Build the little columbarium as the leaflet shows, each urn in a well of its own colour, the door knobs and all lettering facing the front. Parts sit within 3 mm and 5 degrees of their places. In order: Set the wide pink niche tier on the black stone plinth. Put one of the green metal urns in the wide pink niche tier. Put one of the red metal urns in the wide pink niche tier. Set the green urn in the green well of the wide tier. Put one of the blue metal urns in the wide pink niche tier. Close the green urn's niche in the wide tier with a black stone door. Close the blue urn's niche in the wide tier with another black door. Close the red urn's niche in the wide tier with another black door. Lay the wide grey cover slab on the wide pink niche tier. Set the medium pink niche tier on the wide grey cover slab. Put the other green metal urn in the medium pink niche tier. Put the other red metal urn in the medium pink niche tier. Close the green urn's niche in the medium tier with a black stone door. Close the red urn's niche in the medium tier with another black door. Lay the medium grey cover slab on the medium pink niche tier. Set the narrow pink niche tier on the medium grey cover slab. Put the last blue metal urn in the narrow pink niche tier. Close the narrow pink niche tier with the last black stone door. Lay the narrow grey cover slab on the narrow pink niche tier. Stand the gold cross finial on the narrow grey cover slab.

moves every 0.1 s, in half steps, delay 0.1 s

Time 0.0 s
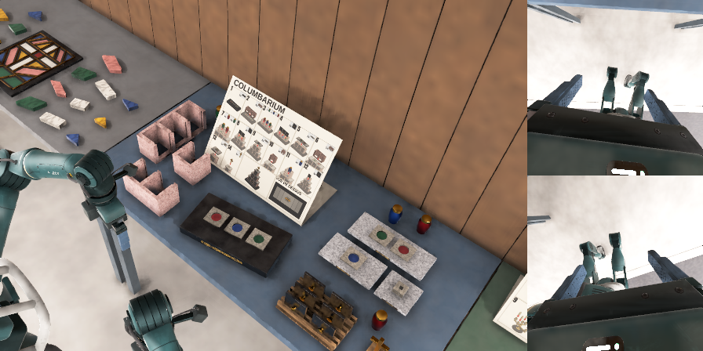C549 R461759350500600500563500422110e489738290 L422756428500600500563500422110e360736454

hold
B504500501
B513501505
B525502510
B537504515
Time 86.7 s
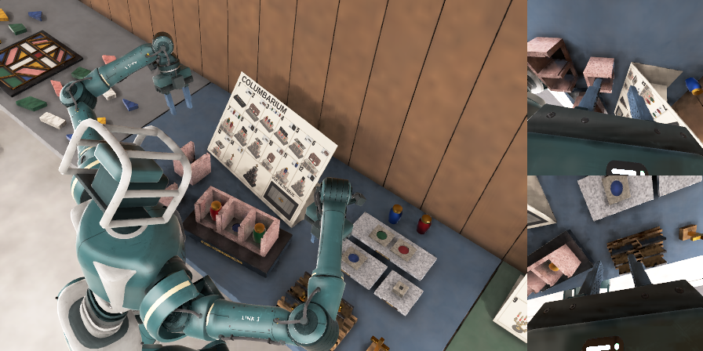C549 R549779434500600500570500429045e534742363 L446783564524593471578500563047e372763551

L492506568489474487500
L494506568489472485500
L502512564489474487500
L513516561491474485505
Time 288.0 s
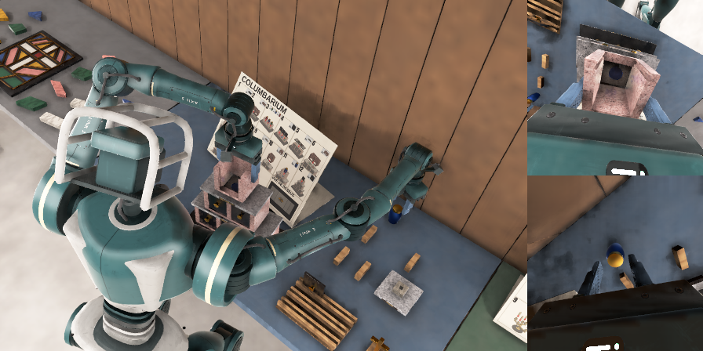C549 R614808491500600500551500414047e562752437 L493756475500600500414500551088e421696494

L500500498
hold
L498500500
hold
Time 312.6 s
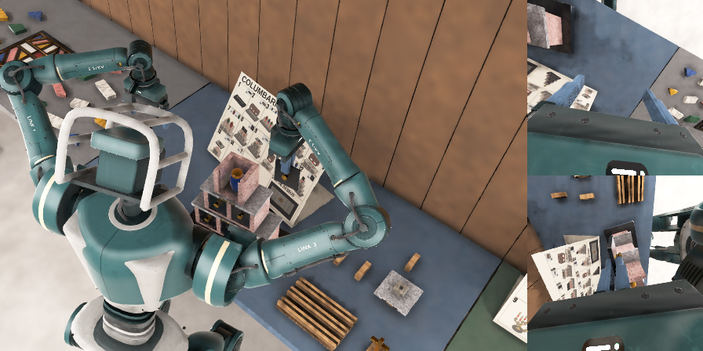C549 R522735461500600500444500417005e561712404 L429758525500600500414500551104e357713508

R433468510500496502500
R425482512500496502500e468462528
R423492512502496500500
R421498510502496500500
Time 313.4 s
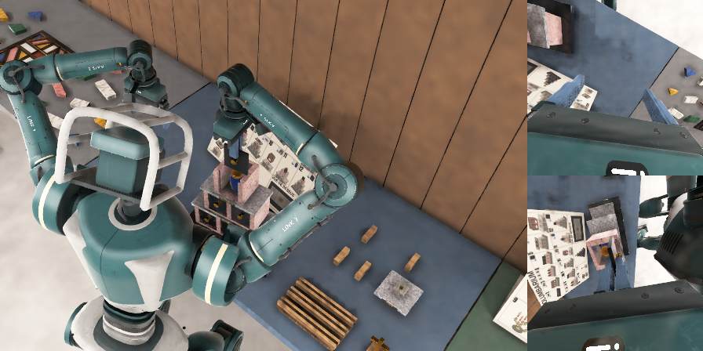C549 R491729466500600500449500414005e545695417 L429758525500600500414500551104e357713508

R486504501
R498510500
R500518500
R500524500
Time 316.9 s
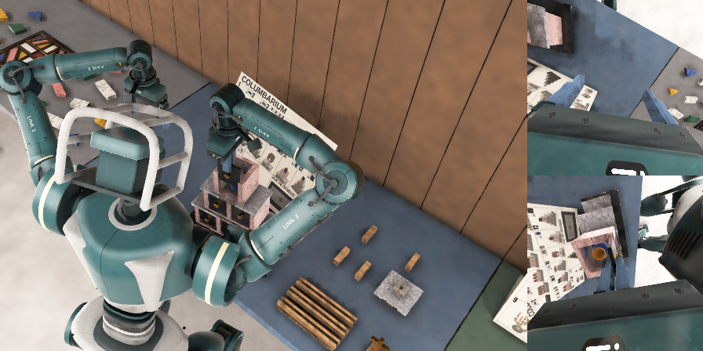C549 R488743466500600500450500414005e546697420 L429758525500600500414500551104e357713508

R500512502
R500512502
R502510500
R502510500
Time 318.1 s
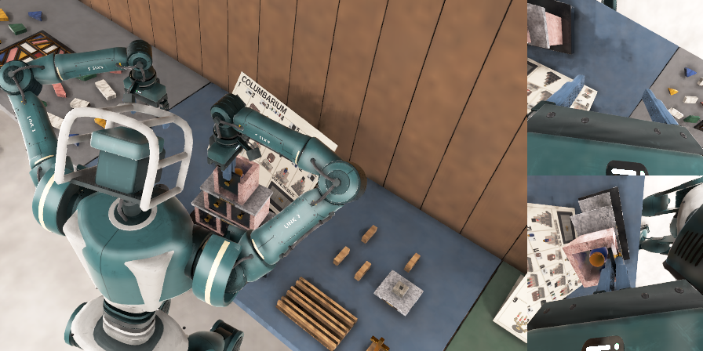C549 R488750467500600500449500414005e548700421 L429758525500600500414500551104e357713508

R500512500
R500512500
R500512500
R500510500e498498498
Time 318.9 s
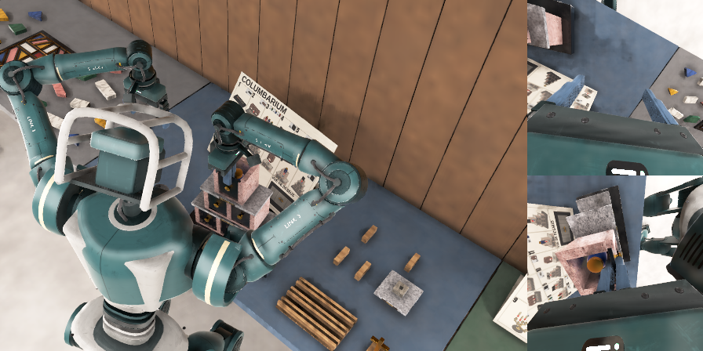C549 R488755466500600500449500414005e549701422 L429758525500600500414500551104e357713508

hold
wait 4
R500500500500500500515
R500500500500500500511
hold
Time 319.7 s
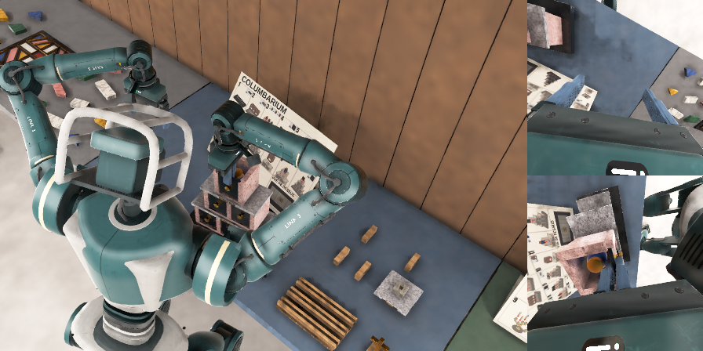C549 R488755466500600500449500414009e549701422 L429758525500600500414500551104e357713508

hold
hold
R500494500
R500484500
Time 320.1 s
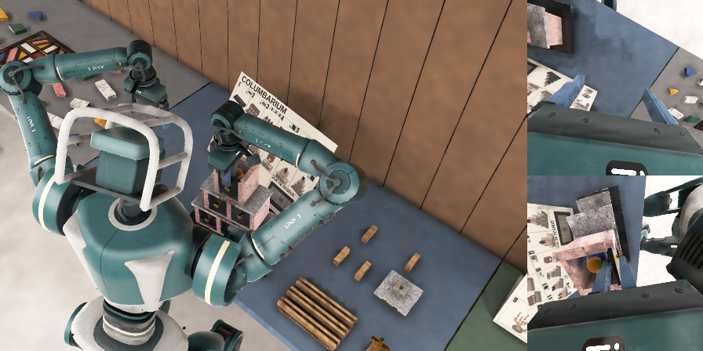C549 R488755466500600500449500414016e549701422 L429758525500600500414500551104e357713508

R500464500
R502444500500500500505
R522444497
R548458495500502500500
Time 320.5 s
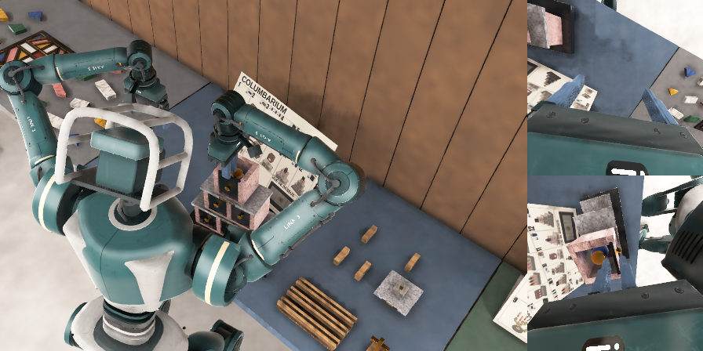C549 R489746466500600500450500414021e548699421 L429758525500600500414500551104e357713508

R568478494500504500500e528518461
R575498492500504498503
R577508490500504498500
R579512490500504500500
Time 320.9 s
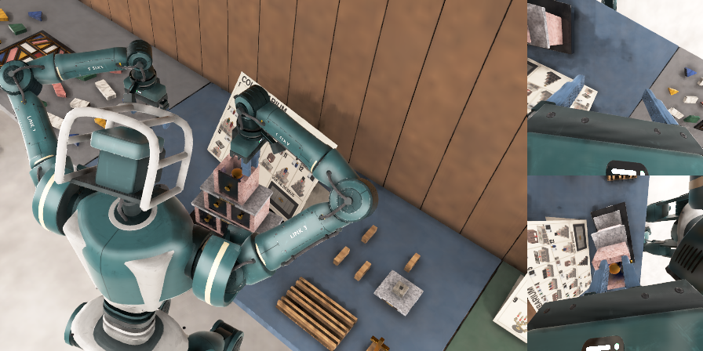C549 R503742465500600500447500415024e553703413 L429758525500600500414500551104e357713508

R581514490500504500500
R579514490500506498505e524536459
R575512490
R577512490500504498500
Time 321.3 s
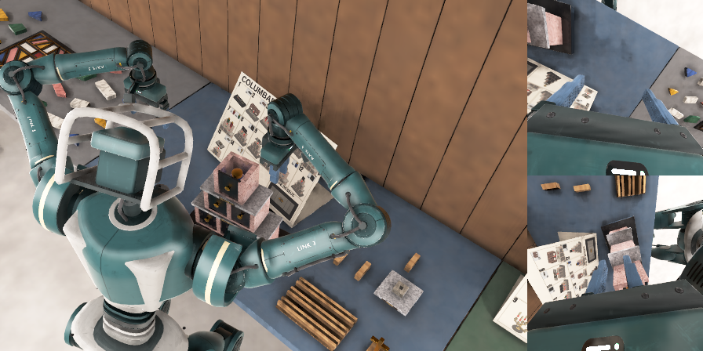C549 R521745463500600501444500417029e560712404 L429758525500600500414500551104e357713508

R577518486498504500500
R573526480498504500503
R568534474
R562540469500502498500
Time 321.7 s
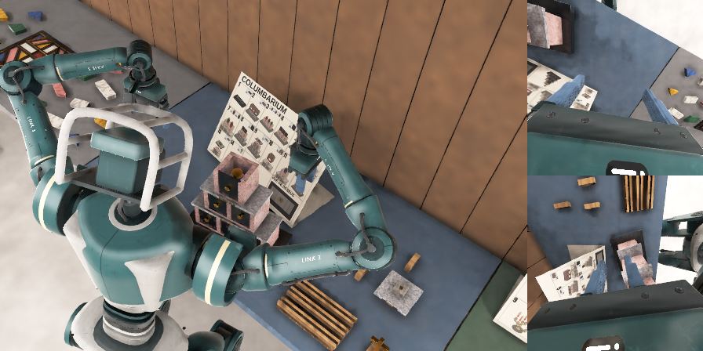C549 R537750459500600500442500419032e565722396 L429758525500600500414500551104e357713508

R560542467e509546450
R560540467500502500503
R560538469500504500500
R560540471
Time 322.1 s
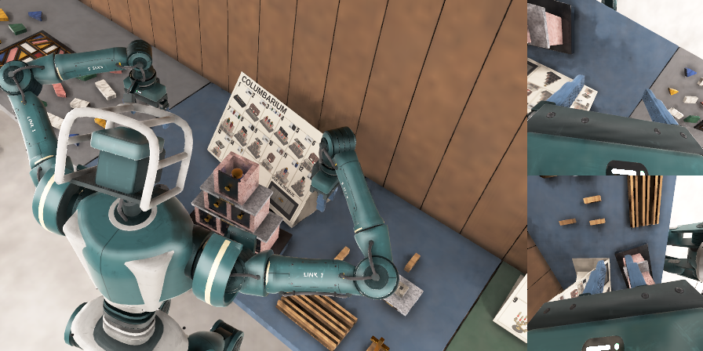C549 R551759452500600500441500419035e567732386 L429758525500600500414500551104e357713508

R560542471
R562542469500502498503
R562542469
R560540469500502500500
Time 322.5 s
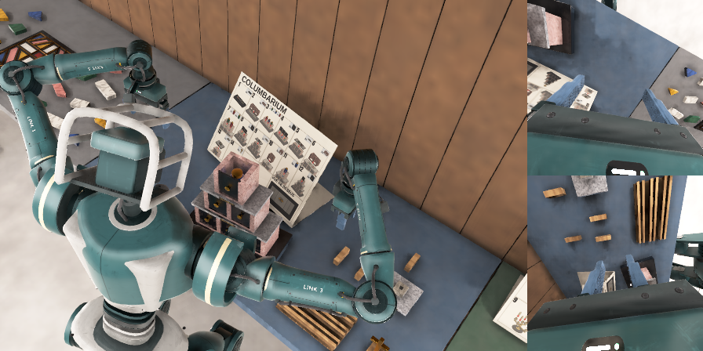C549 R564768445500600500439500420038e567743378 L429758525500600500414500551104e357713508

R560542467500502500500
R562542467500502498503
R562540467500502498500
R562540469500502500500
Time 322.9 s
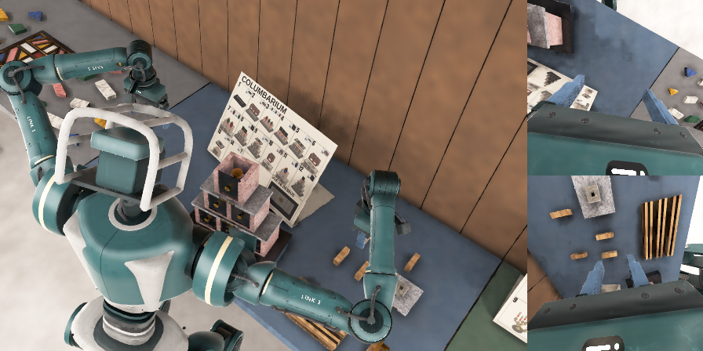C549 R577777438500600500438500421041e565751371 L429758525500600500414500551104e357713508

R562542469500504500500
R562542467500504500503
R560542469e491520487
R560542471
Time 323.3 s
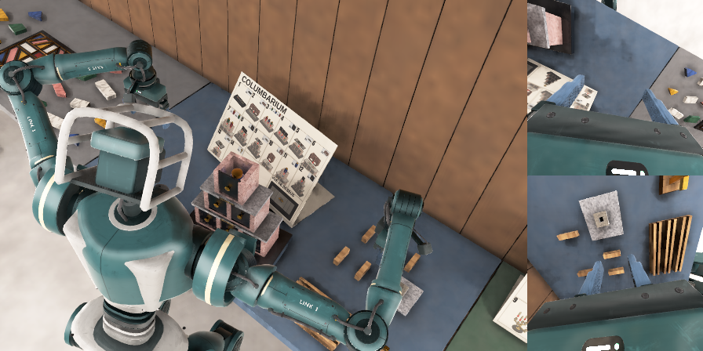C549 R591786431499600500437500423044e563755366 L429758525500600500414500551104e357713508

R557546475500502498500
R555554475
R541560480
R521564489500500498505
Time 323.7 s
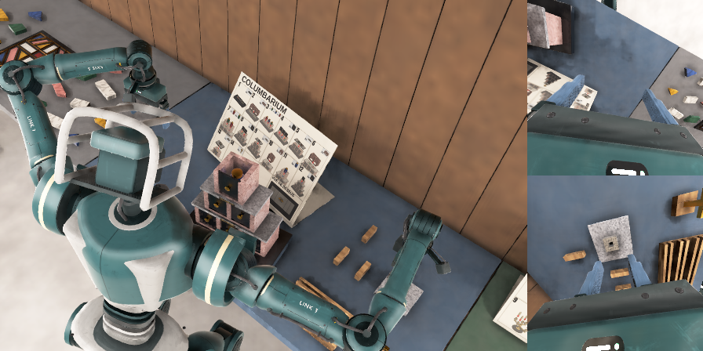C549 R603797425500600500436500423044e562757365 L429758525500600500414500551104e357713508

R506554496
R502540502
R500522502500502500497
hold
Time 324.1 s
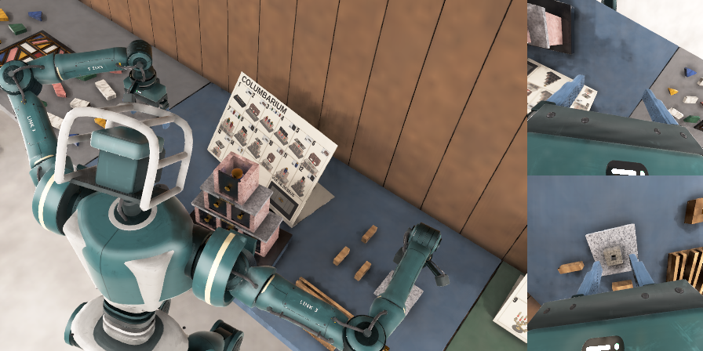C549 R605808425500600500436500423049e561757364 L429758525500600500414500551104e357713508

R498500500500500500500
hold
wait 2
R502504500
R504508502
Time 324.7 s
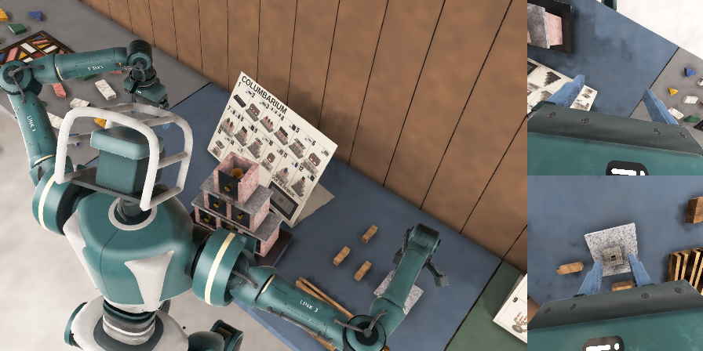C549 R605808425500600500435500424046e561757364 L429758525500600500414500551104e357713508

R506516502
R506522500500500500503
R504524500
R502524500
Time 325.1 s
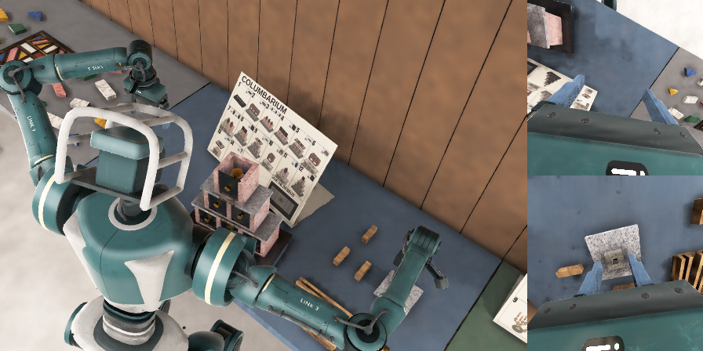C549 R606812425500600500435500424046e562757364 L429758525500600500414500551104e357713508

R500520498500500500496
R500512500
R500506500
hold
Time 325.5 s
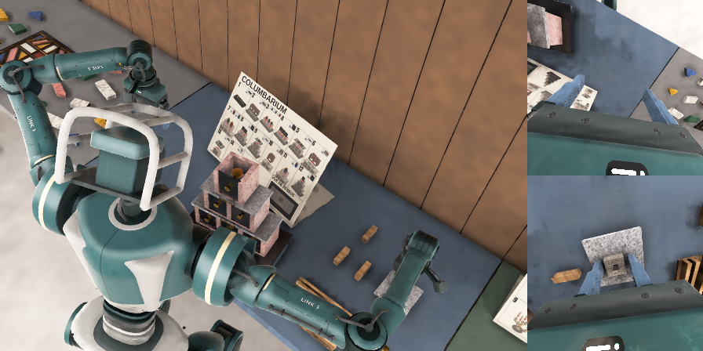C549 R606816425500600500435500424045e562756364 L429758525500600500414500551104e357713508

hold
R500500500500500500460
R500500500500500500460
R500500500500500500463
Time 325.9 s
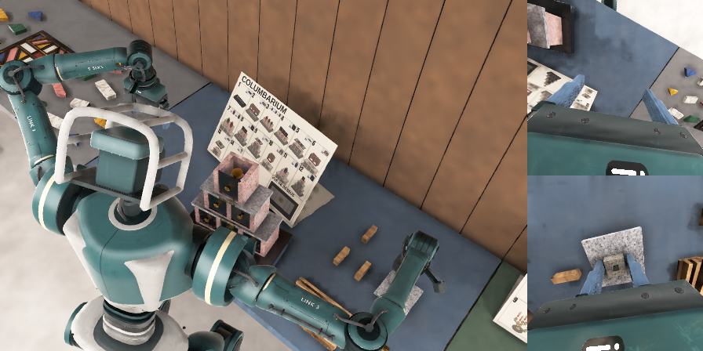C549 R606816425500600500435500424037e562756364 L429758525500600500414500551104e357713508

hold
hold
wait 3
R500490500
R500476500
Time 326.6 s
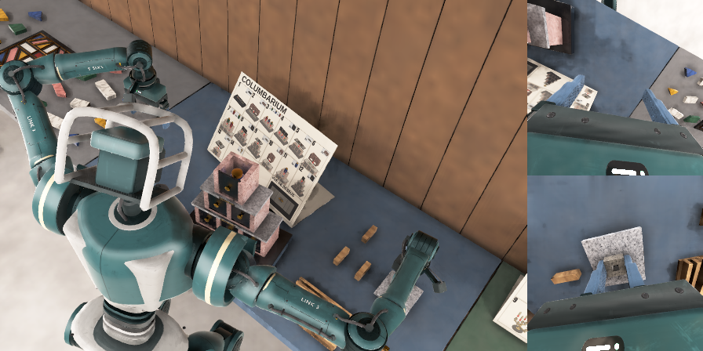C549 R606816425500600500435500424032e562756364 L429758525500600500414500551104e357713508

R500454502
R496438504
R485430509
R473434517
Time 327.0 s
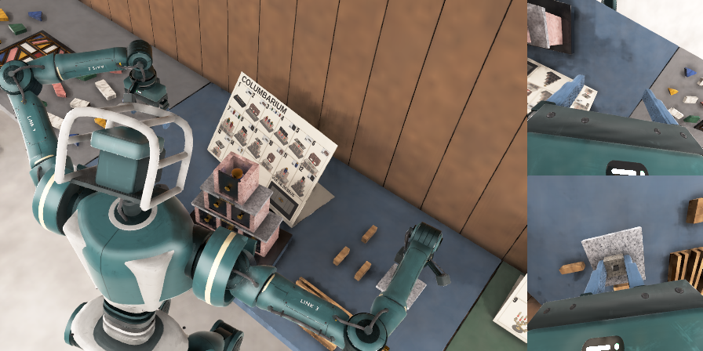C549 R605806425500600500435500424032e562756364 L429758525500600500414500551104e357713508

R459446526
R450456531500498500500
R448462535
R448462539
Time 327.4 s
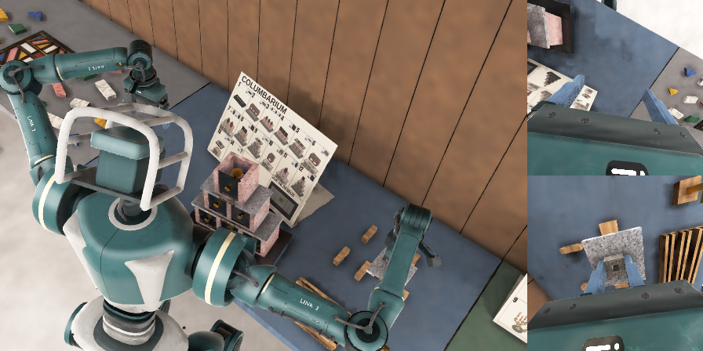C549 R596795431500600500436500423032e562755365 L429758525500600500414500551104e357713508

R446462537
R446460537500498500500
R446462537
R448466537
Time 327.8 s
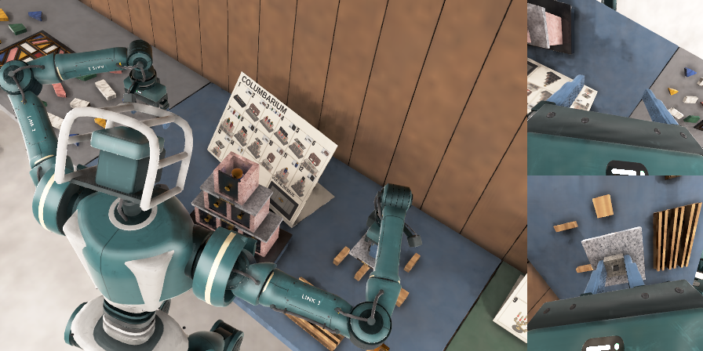C549 R584787439501600500437500423032e564752369 L429758525500600500414500551104e357713508

R446466539
R444464539500498502500
R444464533
R444462529500498500500
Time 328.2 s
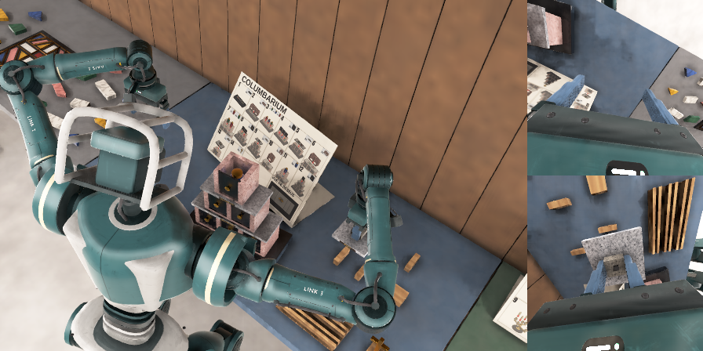C549 R572779448500600500437500422032e567747375 L429758525500600500414500551104e357713508

R445458525
R447454519500496500500e503468526
R447452513
R447448511502498500500
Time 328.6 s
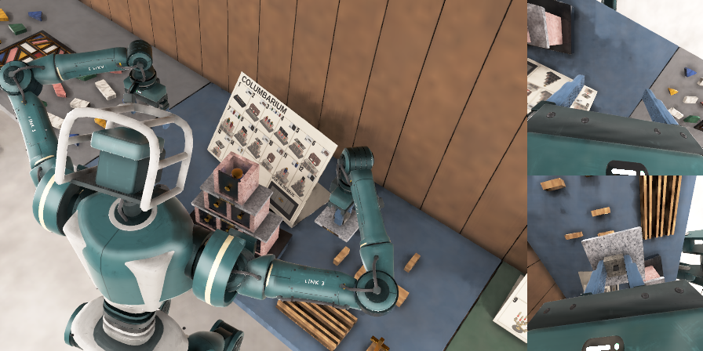C549 R560770453500600500439500421032e568741382 L429758525500600500414500551104e357714508

R447448511500496500500
R449448513
R449448517500498502500
R447450517500498502500
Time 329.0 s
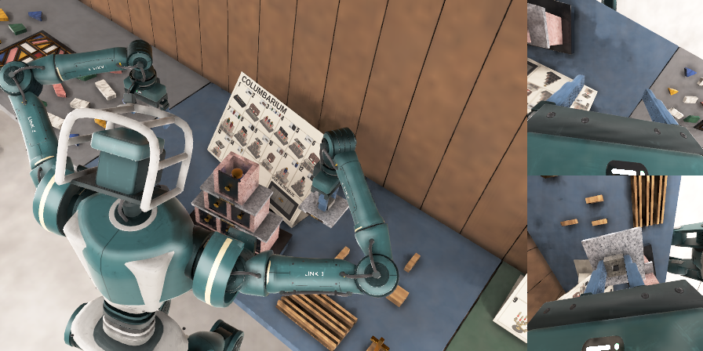C549 R549759455500600500440500420032e568734388 L429758525500600500414500551104e357714508

R447450515500496500500
R445450515
R445448513502498500500
R443448513502498500500
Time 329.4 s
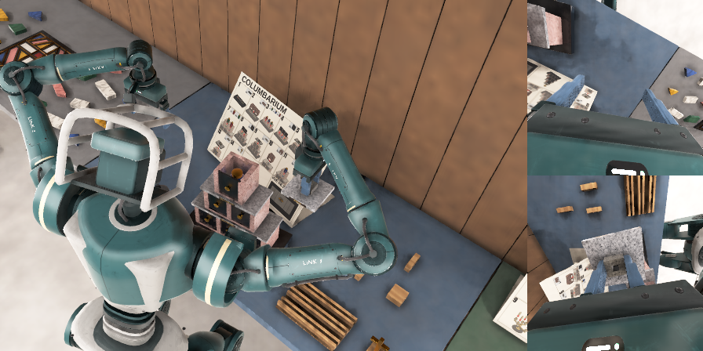C549 R537749459500600500442500419032e566725396 L429758525500600500414500551104e357714508

R443452515500496500500e480450533
R441456517
R439468519500496500500
R435478520
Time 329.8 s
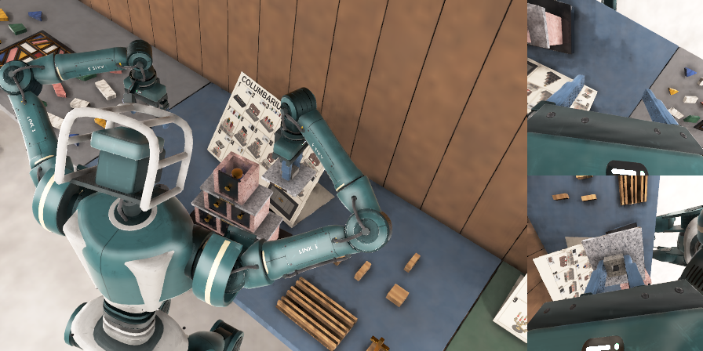C549 R524739462501600500444500417032e562715403 L429758525500600500414500551104e357713508

R433488524500496502500
R430496526500496502500e472466541
R432500528500496500500
R432498526500496500500
